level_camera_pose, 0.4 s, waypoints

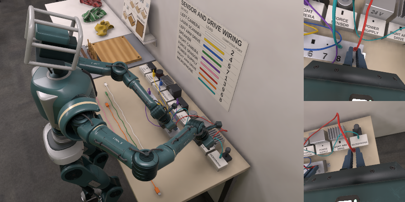R 271 988 728, 45 86 23, 46 0 -89, 10. L 123 1104 926, 47 85 24, 45 1 -89, 11. Base. Camera 1167, 0 70 72, 100 0 0
R568747432545586523546500411010 L531776482547585524545501411011 B500500500

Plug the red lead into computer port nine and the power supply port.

R568747432545586523546500411000 L530780481547585524545501411000
